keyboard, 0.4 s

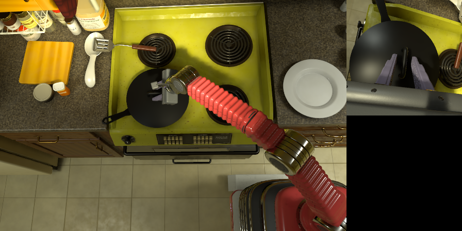R -158 1236 471, -49 86 16, 1 -17 98, 38. Camera 2237, -7 96 29, 100 7 0

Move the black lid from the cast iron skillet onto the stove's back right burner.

> x38
